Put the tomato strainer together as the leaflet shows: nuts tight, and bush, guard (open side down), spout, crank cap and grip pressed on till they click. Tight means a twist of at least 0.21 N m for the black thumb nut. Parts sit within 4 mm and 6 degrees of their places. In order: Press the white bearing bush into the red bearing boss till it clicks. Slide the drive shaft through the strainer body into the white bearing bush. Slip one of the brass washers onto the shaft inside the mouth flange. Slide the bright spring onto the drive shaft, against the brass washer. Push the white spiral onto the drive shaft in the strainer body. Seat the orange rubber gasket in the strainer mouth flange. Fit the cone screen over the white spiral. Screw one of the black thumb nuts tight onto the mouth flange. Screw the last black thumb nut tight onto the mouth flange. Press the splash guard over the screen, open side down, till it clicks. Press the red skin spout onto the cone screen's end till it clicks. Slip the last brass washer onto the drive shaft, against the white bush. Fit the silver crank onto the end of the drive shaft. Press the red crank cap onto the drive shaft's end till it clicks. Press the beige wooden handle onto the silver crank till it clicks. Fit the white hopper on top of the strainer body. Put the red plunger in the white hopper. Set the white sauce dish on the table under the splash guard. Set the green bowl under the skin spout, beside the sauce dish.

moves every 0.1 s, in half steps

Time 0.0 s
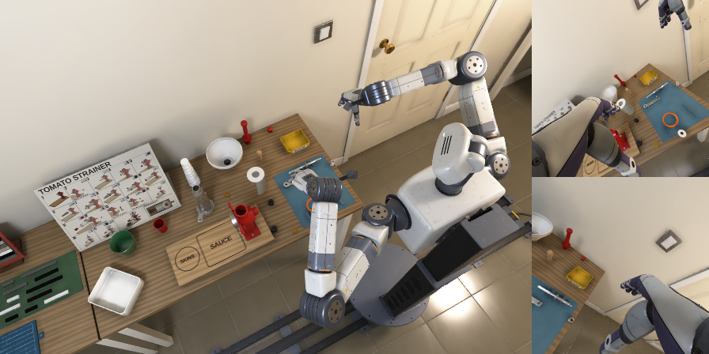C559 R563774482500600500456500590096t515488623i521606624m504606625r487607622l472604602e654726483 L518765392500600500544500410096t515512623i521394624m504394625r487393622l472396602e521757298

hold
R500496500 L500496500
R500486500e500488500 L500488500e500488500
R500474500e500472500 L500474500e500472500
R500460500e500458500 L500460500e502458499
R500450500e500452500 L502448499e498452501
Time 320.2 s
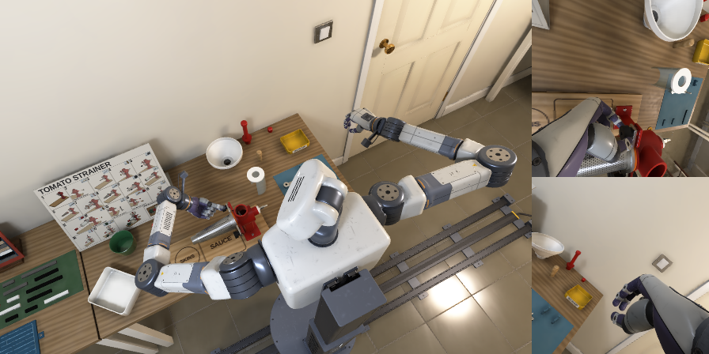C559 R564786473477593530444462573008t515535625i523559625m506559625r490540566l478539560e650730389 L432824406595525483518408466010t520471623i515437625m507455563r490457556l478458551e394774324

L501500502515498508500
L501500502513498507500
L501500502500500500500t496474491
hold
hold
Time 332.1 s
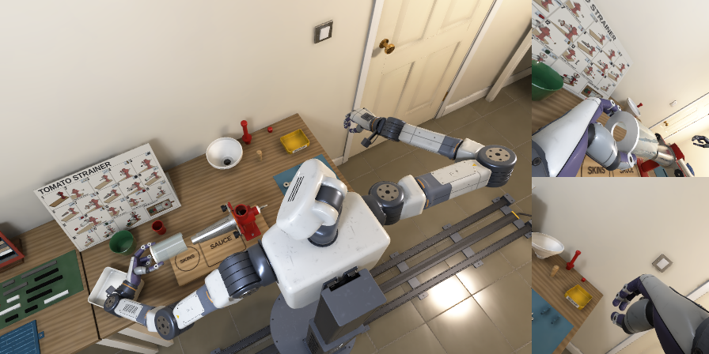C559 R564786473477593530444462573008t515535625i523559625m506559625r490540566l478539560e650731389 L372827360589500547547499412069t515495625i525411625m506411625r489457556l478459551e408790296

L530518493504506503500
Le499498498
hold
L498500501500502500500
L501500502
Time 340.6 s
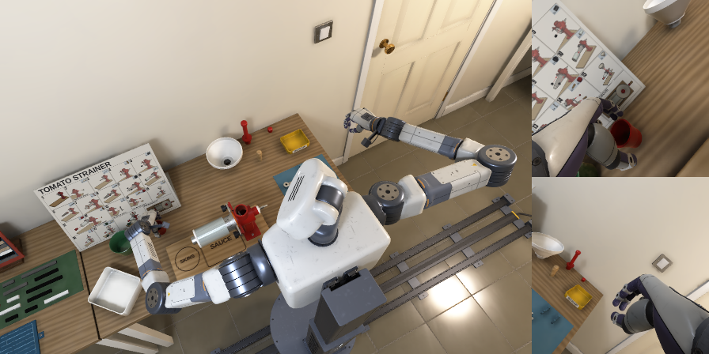C559 R564786473477593530444462573008t515535625i523559625m506559625r490540566l478539560e650730389 L357854402500600500519500402072t515496625i523410626m506409625r490460566l478461559e400784311

L500508500
L500504500
hold
hold
Lt500497499i500504499m500506500
Lt500491499i500511499m500512500
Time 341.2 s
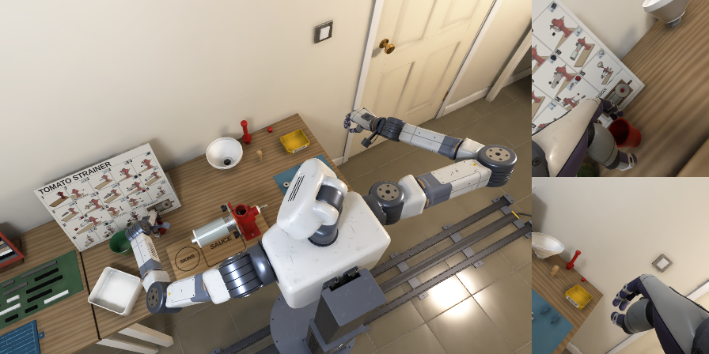C559 R564786473477593530444462573008t515535625i523559625m506559625r490540566l478539560e650730389 L357855402500600500519500402070t515496625i523411625m506410625r490460566l478461559e401785311

Lt500490500i500511500m500512500
Lt500488500i500513500m500512500
Lt500489500i500512500m500512500
Lt500490500i500512500m500512500
Lt500499500i501500500m500501500
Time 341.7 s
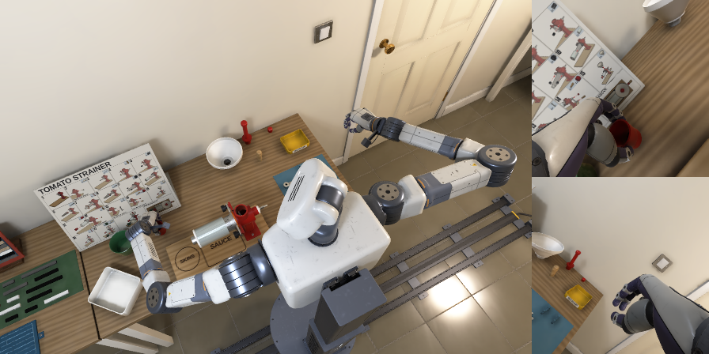C559 R564786473477593530444462573008t515535625i523559625m506559625r490540566l478539560e650730389 L357855402500600500519500402041t515484625i524428626m506428626r490460566l478461559e401785311

Lt501488498i500502499m500503498r500500498l501500499
Lt502478495i499505498m500506496r500500497l501500497
L500500500t502477495i498509498m500510496r500500497
Lt502477495i498513498m500514496r500500497l501500497
Lr500500497
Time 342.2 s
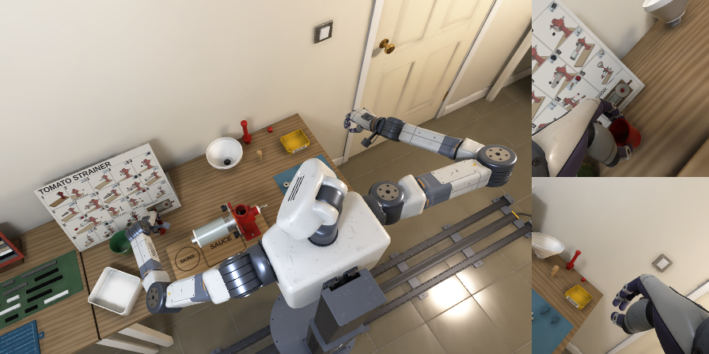C559 R564786473477593530444462573008t515535625i523559625m506559625r490540566l478539560e650730389 L357855402500600500519500402039t515481624i523427625m506426625r490460563l479461556e401785311

Lt501481496i499511498m500512497r500500497l500500498
Lt501484497i499508498m500509498r500500497l500500498
Ll500500498
Lr500499497l500499498
L502486499501498497500
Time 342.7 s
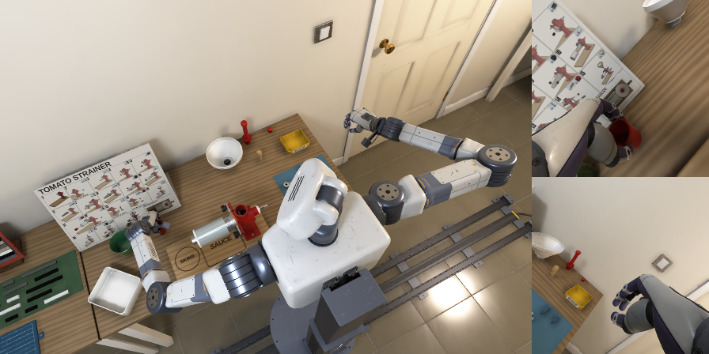C559 R564786473477593530444462573008t515535625i523559625m506559625r490540566l478539560e650730389 L357855402500600500519500402040t515482624i524427625m506427625r490460559l479460553e401785311

L503462496501496493500
L509446486499488480500r500499499l500499499
L519448472497478459500
L528462458496470444500
L532472452494466436500t501483496i499509498m500510497r499499499l500499499
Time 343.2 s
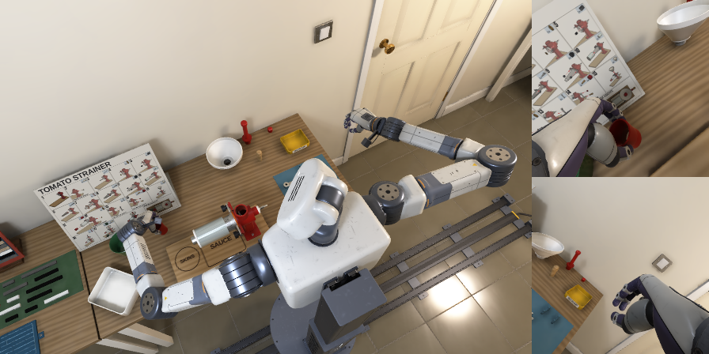C559 R564786473477593530444462573008t515535625i523559625m506559625r490540566l478539560e650730389 L361844397524597500532492405040t515482624i524427625m506427625r490459557l478459552e398781306

L534478449494466436500t501480496i499510498m500511497
L537478445494466436500t501478495i499511498m500512496r499499499e497486463
L540478441494466436500t501480496i499510498m500511497r500499499e499486455
L542474442493466434500t502478495i499511498m499512496
L541474440493464434500t502476495
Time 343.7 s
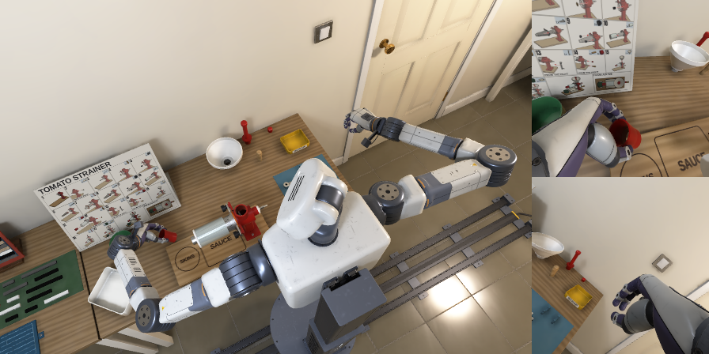C559 R564786473477593530444462573008t515535625i523559625m506559625r490540566l478539560e650730389 L372838384570571510547465419039t515482624i524428625m506427625r490457556l478458551e398778296

L540474441492466437500
L535478441494466436500
L531482446494466436500
L530486449493466434500
L532488452494468436500
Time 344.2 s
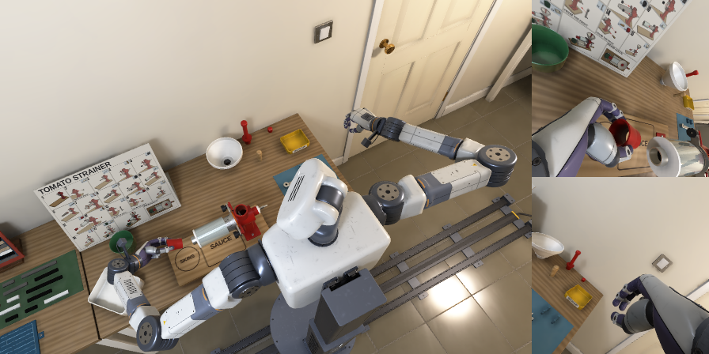C559 R564786473477593530444462573008t515535625i523559625m506559625r490540566l478539560e650730389 L381831371591527532541436435039t515482624i524428625m506427625r490457556l478458551e402777283

L539492466496472444500
L549496486497480459500
L544496502500490478500t502480496i498510498m500511497e517502476
L525498505500496491500t502484497i499508498m500509497
hold
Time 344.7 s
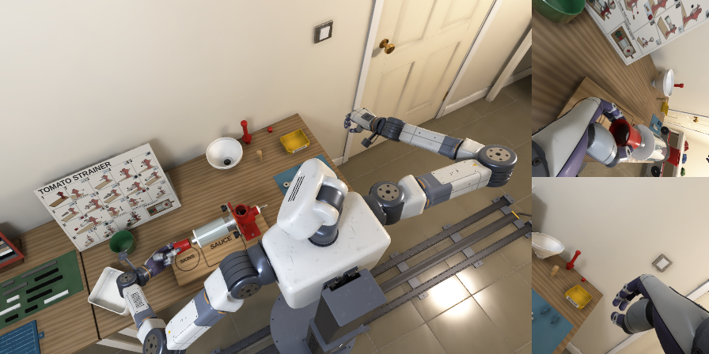C559 R564786473477593530444462573008t515535625i523559625m506559625r490540566l478539560e650730389 L391828368589500545529424442039t515482624i524428625m506427625r490457556l478458551e407778276

Lm500509498
hold
hold
L505500502
L509502504501500497500
